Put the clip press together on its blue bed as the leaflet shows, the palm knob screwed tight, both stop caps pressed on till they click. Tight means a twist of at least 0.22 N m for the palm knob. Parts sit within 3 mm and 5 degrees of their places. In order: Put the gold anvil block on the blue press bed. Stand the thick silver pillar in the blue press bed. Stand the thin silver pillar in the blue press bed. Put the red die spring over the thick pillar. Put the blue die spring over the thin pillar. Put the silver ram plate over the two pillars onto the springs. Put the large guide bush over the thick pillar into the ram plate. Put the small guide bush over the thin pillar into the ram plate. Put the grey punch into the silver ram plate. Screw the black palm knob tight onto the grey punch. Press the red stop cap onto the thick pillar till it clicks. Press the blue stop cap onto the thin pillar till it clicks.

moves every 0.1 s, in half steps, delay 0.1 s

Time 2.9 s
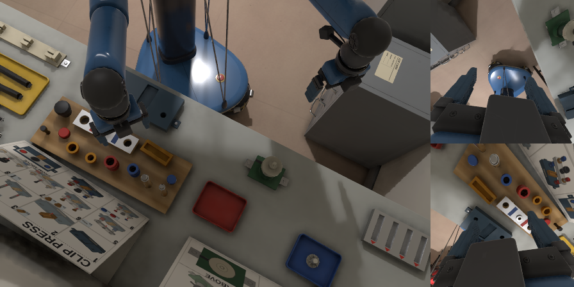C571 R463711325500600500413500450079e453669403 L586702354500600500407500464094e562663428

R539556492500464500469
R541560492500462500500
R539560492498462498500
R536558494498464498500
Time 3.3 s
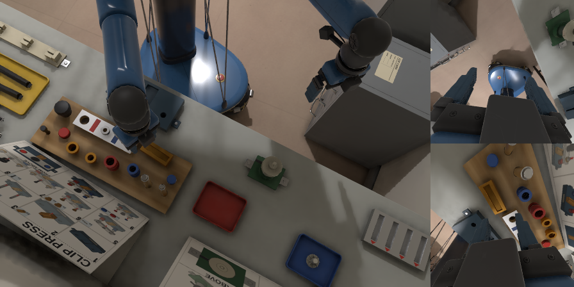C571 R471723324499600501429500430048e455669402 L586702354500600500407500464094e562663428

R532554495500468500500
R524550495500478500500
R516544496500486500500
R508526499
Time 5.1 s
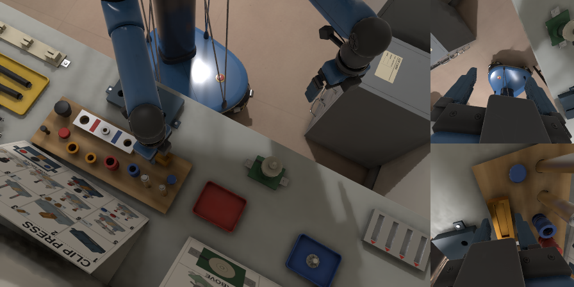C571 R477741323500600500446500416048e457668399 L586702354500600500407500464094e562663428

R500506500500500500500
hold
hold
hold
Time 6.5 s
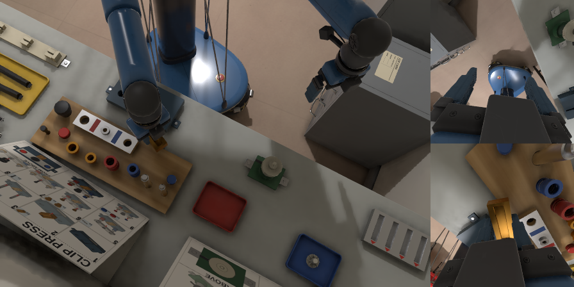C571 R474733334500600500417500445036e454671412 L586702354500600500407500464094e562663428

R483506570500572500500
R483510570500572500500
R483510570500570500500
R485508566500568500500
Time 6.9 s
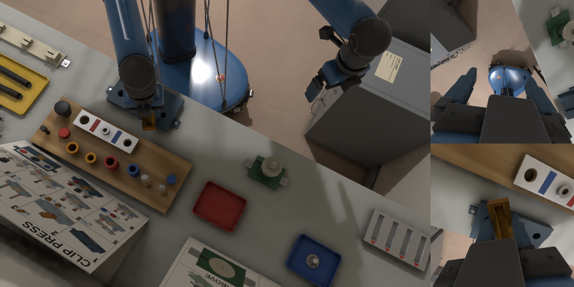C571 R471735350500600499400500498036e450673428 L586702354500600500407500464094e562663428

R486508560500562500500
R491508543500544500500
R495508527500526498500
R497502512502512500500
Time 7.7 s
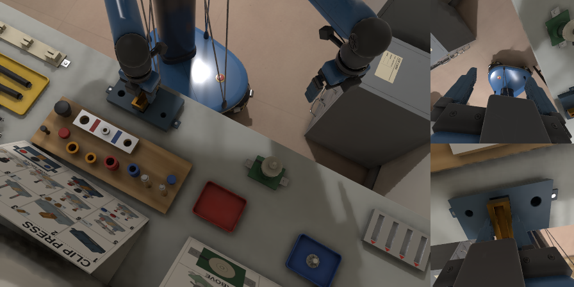C571 R467738364500600500411500546036e446672441 L586702354500600500407500464094e562663428

hold
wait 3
R500504502
R498512504
R498514504
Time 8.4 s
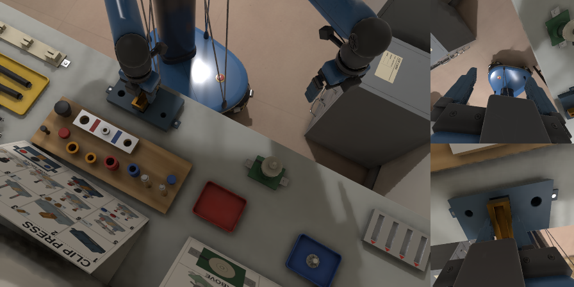C571 R467739364500600500411500546036e446672441 L586702354500600500407500464094e562663428

R500512500
R500510500
R500508502
R500504502
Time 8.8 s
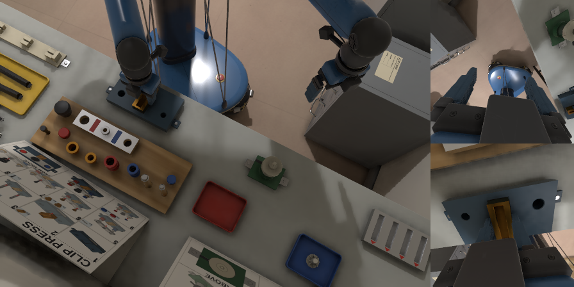C571 R467742365500600500411500546036e446672441 L586702354500600500407500464094e562663428

hold
hold
R500496500
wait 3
R500500500500500500514
R500500502500500500512
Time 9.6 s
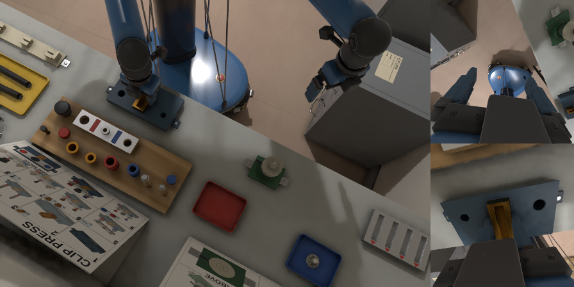C571 R467743365500600500411500546036e446672441 L586702354500600500407500464094e562663428

hold
hold
hold
hold
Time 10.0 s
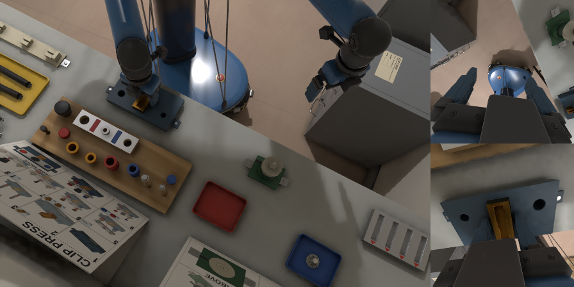C571 R467743365500600500411500546048e446672441 L586702354500600500407500464094e562663428

R500492500
R500476500
R500464496
R500458484
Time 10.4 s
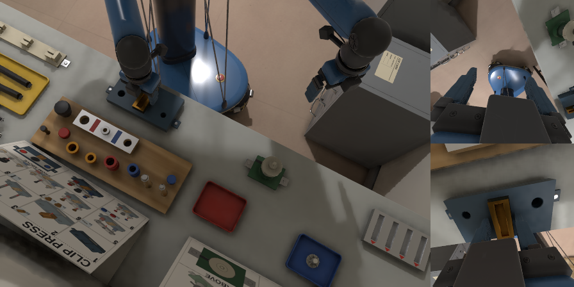C571 R467740365500600500411500546048e446672441 L586702354500600500407500464094e562663428

R504454461
R505456433
R506460411502500500484
R507466401
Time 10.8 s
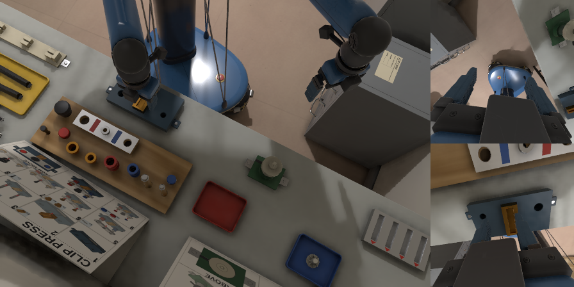C571 R468729351501600500411500546048e449673428 L586702354500600500407500464094e562663428

R509468394500500500500
R509468394
R507470395
R507472395
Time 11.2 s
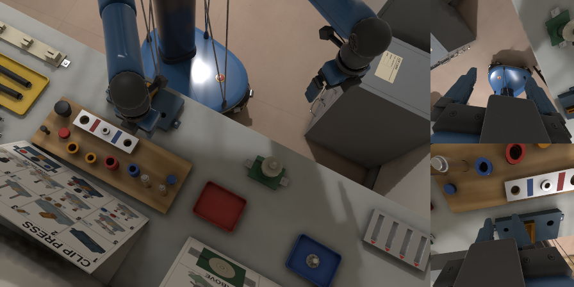C571 R470723330501600501411500546032e453671411 L586702354500600500407500464094e562663428

R509474396
R508482403498500500500
R505492417
R504498443
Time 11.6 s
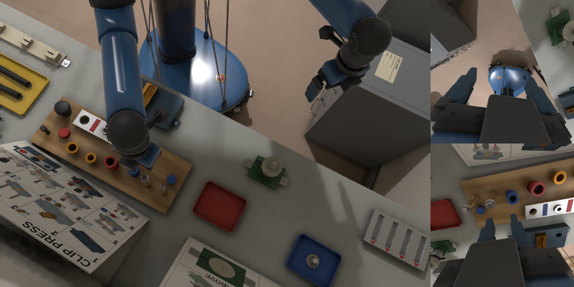C571 R472719308500600501411500546032e457664389 L586702354500600500407500464094e562663428

R503502470
R501502488
hold
R500498502
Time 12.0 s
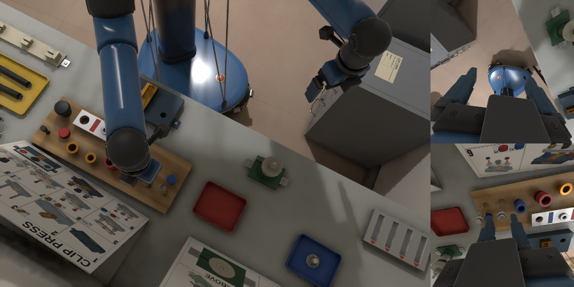C571 R472719302500600500411500546032e458659380 L586702354500600500407500464094e562663428

hold
R502508500
R502526498
R500540500
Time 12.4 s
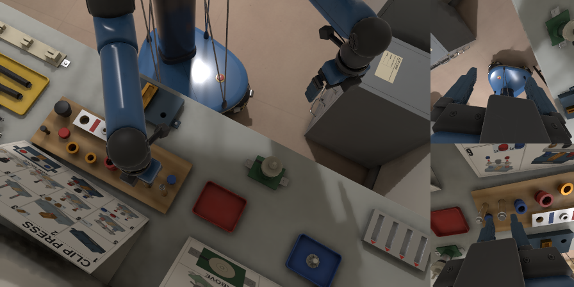C571 R472721302500600500411500546032e458659381 L586702354500600500407500464094e562663428

R500542500
R500534500500500500478
R500518500
hold
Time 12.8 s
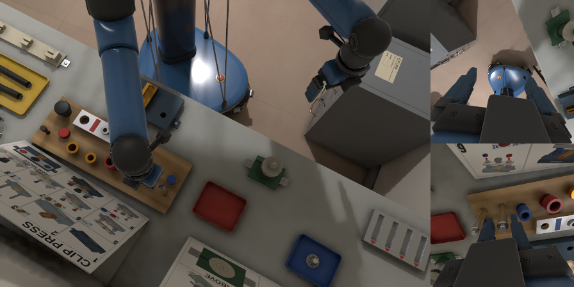C571 R472729301500600500411500546032e458658379 L586702354500600500407500464094e562663428

hold
R500500502
hold
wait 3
R500480502
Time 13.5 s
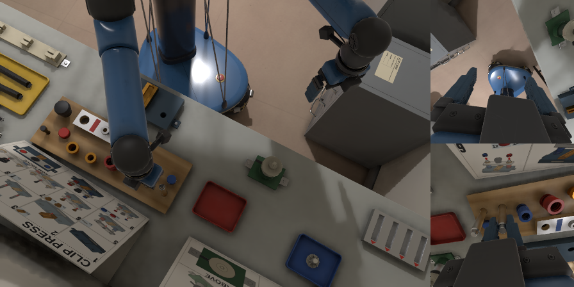C571 R472729301500600500411500546019e458658379 L586702354500600500407500464094e562663428

R500456502
R498438502
R495430511
R489434531
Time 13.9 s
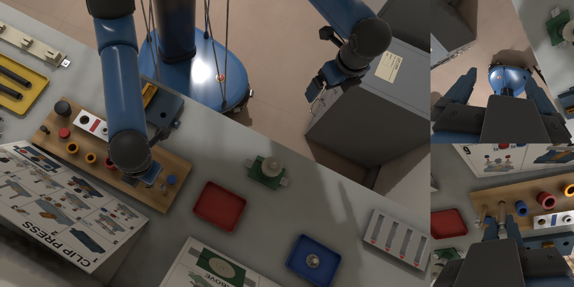C571 R472721302500600500411500546019e458659381 L586703354500600500407500464094e562663428

R482446554
R474466579
R468486596
R463502605500500502500
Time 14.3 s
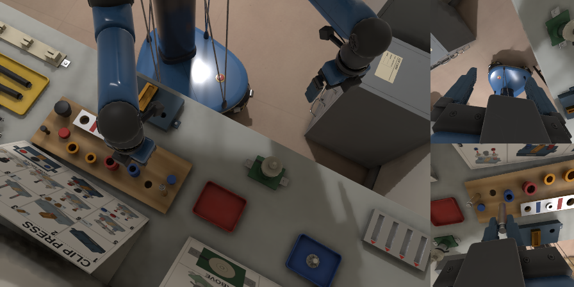C571 R468710313500600500411501546019e455665391 L586703354500600500407500464094e562663428

R463512607
R465518606
R465518604
R463518605
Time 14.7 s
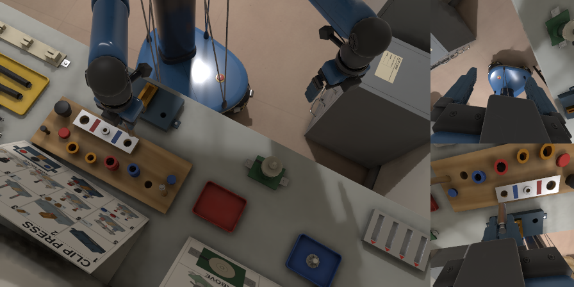C571 R460712336500600499411500546019e451672414 L586702354500600500407500464094e562663428

R465520602
R468522598
R471524588
R479524565
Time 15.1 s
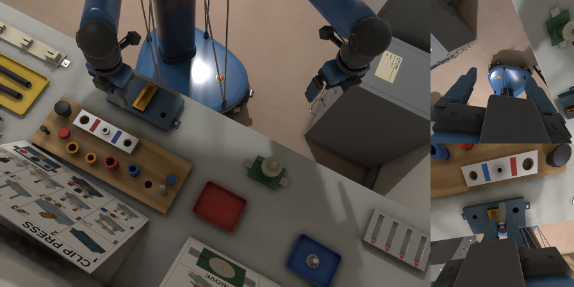C571 R453717359500600499411500546019e449672438 L586702354500600500407500464094e562663428

R486520540
R494512517
hold
R500498500
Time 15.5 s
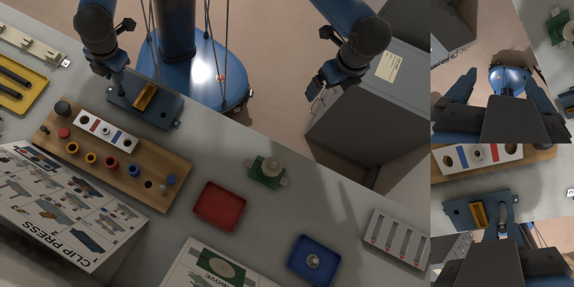C571 R449721369500600500411500546019e449671448 L586702354500600500407500464094e562663428

hold
R500498502
R500506500500500498500
R500512500502500498500
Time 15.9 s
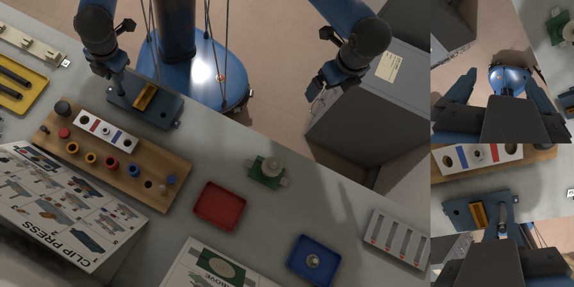C571 R449721368500600500411500546019e449671448 L586702354500600500407500464094e562663428

R500514500
R500514500
R500518500
R500520500
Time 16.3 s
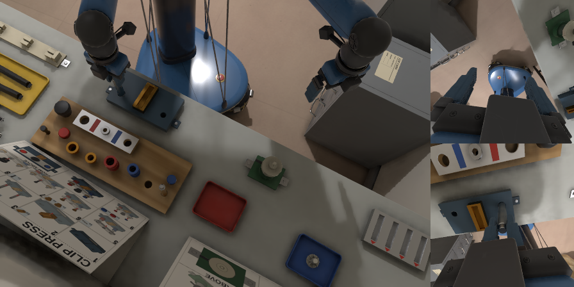C571 R449725368501600501411500546019e450671448 L586702354500600500407500464094e562663428

R500516502
R500510502
hold
R500500500
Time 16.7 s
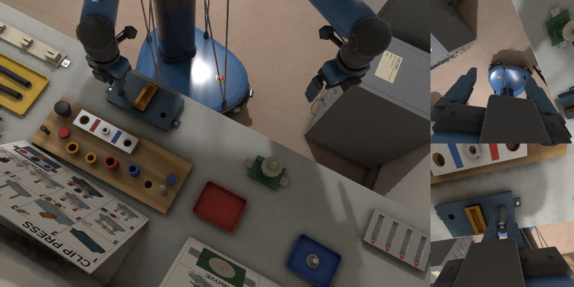C571 R449729368501600500411500546019e450671448 L586702354500600500407500464094e562663428

hold
hold
R500500500500500500514
R500500500500500500513
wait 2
R500500500
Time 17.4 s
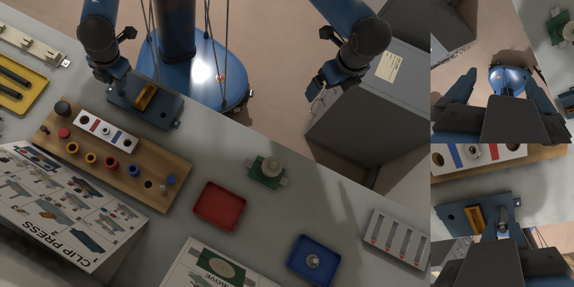C571 R449729368501600501411500546034e450671448 L586702354500600500407500464094e562663428

hold
R500492500
R500478500
R500468500
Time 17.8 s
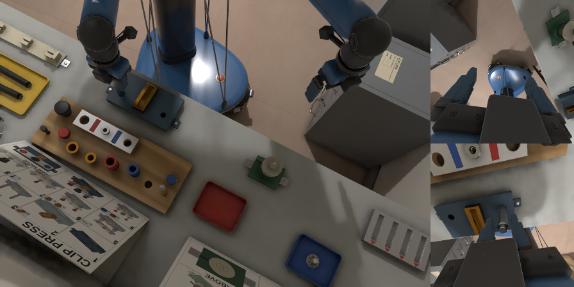C571 R449728368501600501411500546032e450671448 L586702354500600500407500464094e562663428

R502462498
R508462483
R518468460
R529474436500500500496
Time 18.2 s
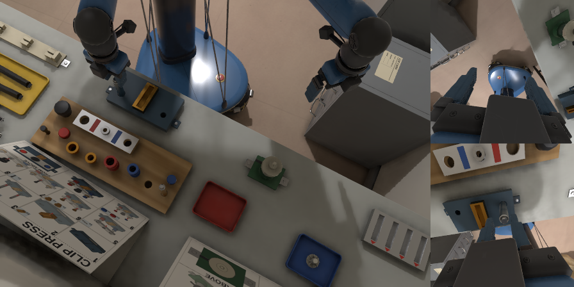C571 R450720367501600500411500546032e449671446 L586702354500600500407500464094e562663428

R537482418
R542490407
R544494405
R544498405
